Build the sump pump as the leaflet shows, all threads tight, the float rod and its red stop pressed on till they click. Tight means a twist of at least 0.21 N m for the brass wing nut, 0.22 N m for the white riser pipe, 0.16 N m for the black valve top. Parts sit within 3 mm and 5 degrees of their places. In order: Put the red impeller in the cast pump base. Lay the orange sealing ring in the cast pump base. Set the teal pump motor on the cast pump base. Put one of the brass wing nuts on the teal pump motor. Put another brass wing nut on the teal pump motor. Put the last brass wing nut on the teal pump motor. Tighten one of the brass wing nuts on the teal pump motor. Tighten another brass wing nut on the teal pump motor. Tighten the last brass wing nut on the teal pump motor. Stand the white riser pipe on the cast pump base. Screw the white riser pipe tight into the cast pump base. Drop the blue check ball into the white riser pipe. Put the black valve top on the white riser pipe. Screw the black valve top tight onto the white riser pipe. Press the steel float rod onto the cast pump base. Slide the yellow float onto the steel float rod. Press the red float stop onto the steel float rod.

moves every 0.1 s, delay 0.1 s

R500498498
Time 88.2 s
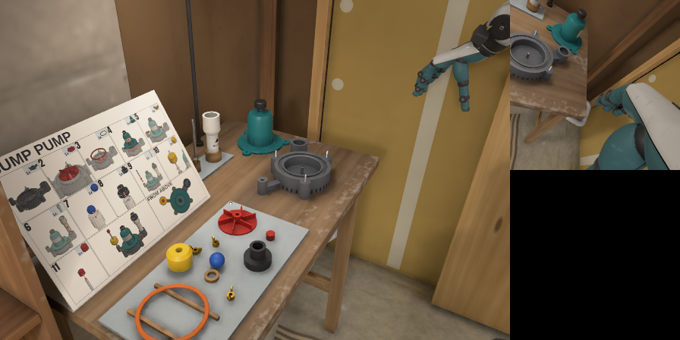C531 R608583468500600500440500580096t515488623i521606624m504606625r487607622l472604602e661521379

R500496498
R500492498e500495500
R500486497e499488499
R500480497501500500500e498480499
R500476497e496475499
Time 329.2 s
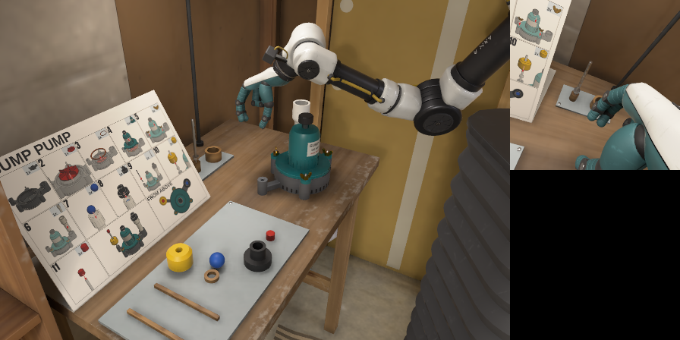C531 R501600472486598483424500565045t515517624i523577625m506577625r490540566l478539560e601584452

B491563514
B492562513
B492558512
B493553511
B493547511
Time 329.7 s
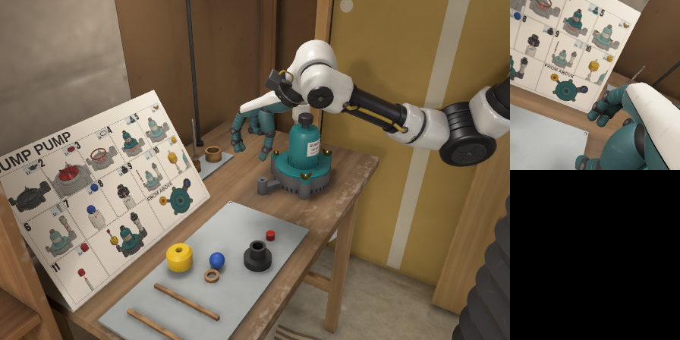C531 R500600433486598483421500561045t515517624i523577625m506577625r490540566l478539560e601583419

B495540509
B496530507
B497521504
B498511502
hold
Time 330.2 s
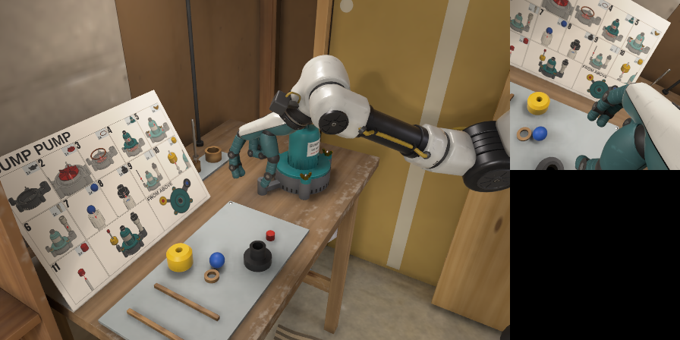C531 R500600411487598483419500559045t515517624i523577625m506577625r490540566l478539560e602583400

hold
hold
hold
hold
R498504495500505501500
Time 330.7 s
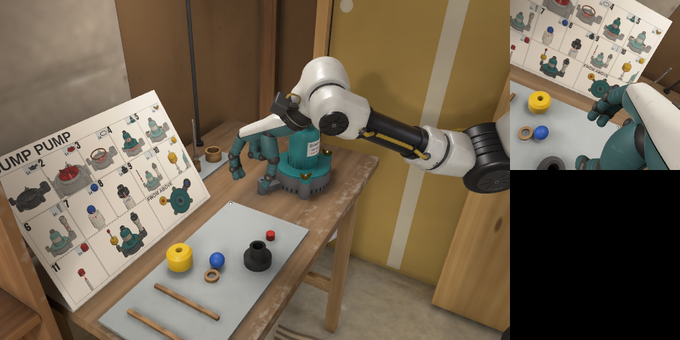C531 R500601411487598482419500559045t515517624i523577625m506577625r490540566l478539560e602583398

R495512495499511501500
R492519493499515501500
R489521492499518502500
R489524491499519502500
R489524491499520503500
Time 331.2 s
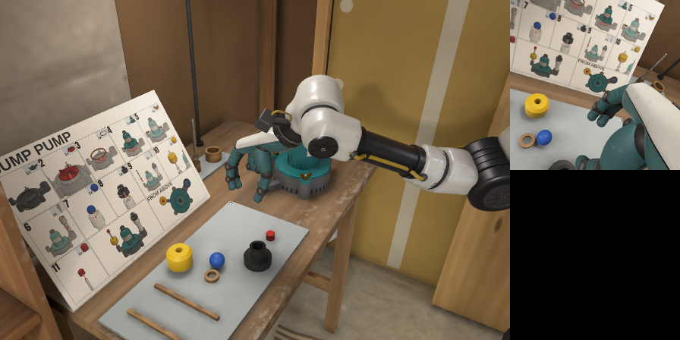C531 R497607408482597484431500573045t515517624i523577625m506577625r490540566l478539560e599586388

R490523491499519503500
R490524490499520502500
R489523491499519502500
R489522491499519502500
R491519492499516502500
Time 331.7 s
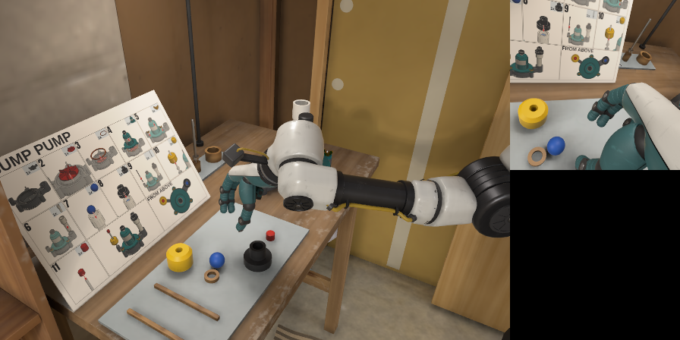C531 R491620404474596489459500591045t515517624i523577625m506577625r490540566l478539560e593587374

R494515493500512502500
R497507495500507501500
R500501498
hold
hold
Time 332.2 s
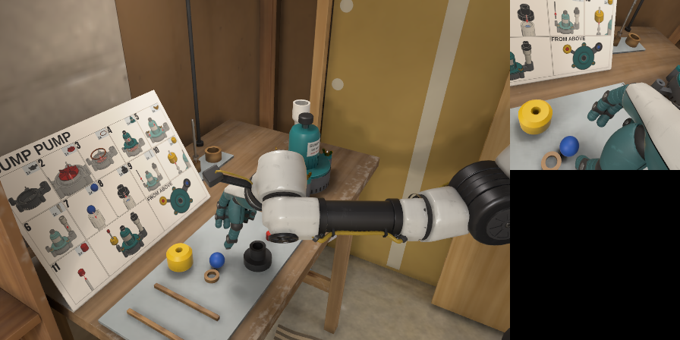C531 R488626402470595493476500597045t515517624i523577625m506577625r490540566l478539560e588585369

hold
R496506499
R491515498
R488524497
R489526497500501501500
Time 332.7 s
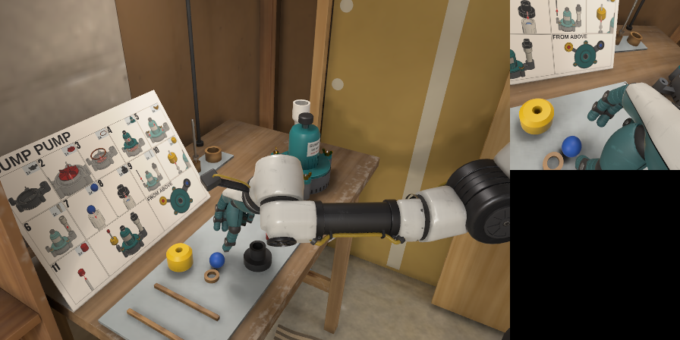C531 R486629402470595493476500597045t515517624i523577625m506577625r490540566l478539560e586584369

R493525498
R498520499
R501512499
R502505499
R501500499
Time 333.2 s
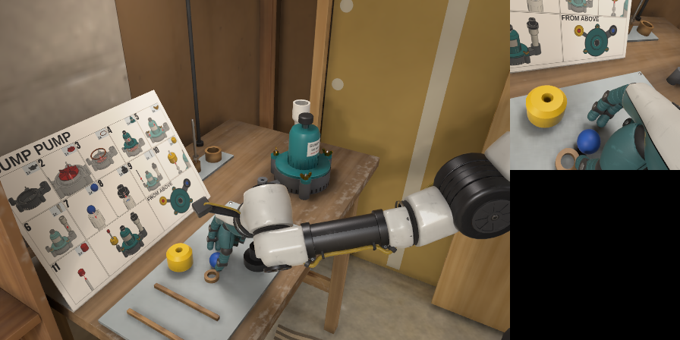C531 R483641402470595493477500597045t515517624i523577625m506577625r490540566l478539560e582581368

hold
hold
hold
Rt500510500i500490500m500489500
Rt500511499i500494499m500495499r500500499l501500499
Rt500503500i500496500m500497500r500501500l501500500
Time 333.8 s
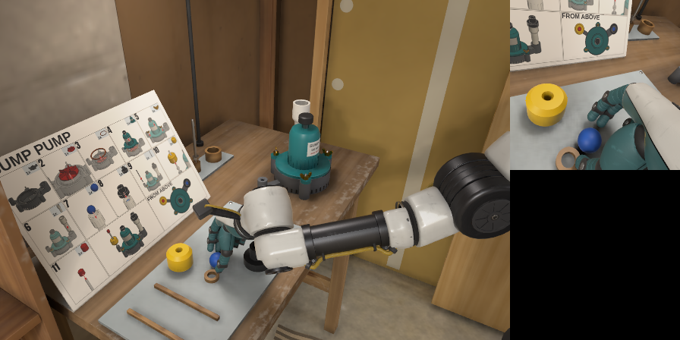C531 R483642402469595493477500597040t515519624i524574626m506574625r490540566l478539560e582581368

Rt500502500i500496500m500496500r500500501
Rt500502501m500496501r500500501
hold
Rt501513497i499494499m500495498r500500498l500500499
Rt502524492i499489497m499489496r500500497l500500497
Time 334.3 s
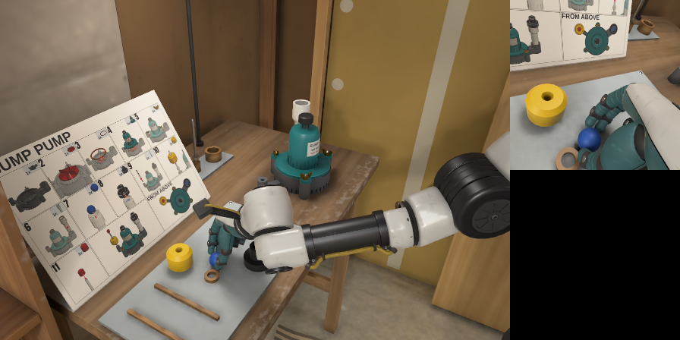C531 R483642402469595493477500597027t515525625i524567625m506568626r490540566l479539560e582581368

R501494499t501520493i499491497m499491496r500500497
R501487499t500516496i499491498m500491497r500500497l501500497
R501481499t500511497i499493498m500492498r500500497
R501479499t500510498i499494499m500494498r500500497l501501498
R501483499t500508498i499496499m500495498r500500497l500500498
